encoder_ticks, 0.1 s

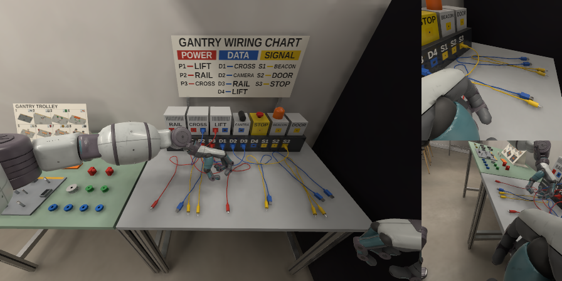R joints 88 114 -85 134 127 -55 -54, 304 -408 146, -23 13 -96, 50 87 0, 12, tips 24 36 133, 26 81 136, 8 54 93. L joints 103 40 -98 100 119 -40 -5, 618 -51 90, -49 -32 -81, -55 84 0, 12, tips 24 -36 134, 26 -81 136, 9 -55 93. Torso joints 478. Base. Head 0 37. Camera 203 1 605, 80 0 -60, 0 -100 0
3054,3347,1084,3568,3490,1419,1431,12,24,36,133,26,81,136,8,54,93,3220,2498,938,3186,3403,1593,1995,12,24,-36,134,26,-81,136,9,-55,93,478,0,0,2048,2048,2470

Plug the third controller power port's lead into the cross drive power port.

3054,3348,1083,3568,3491,1420,1430,11,24,35,133,26,80,135,8,55,93,3165,2441,985,3114,3465,1449,1821,12,24,-36,134,26,-81,136,9,-55,93,478,0,0,2048,2046,2470
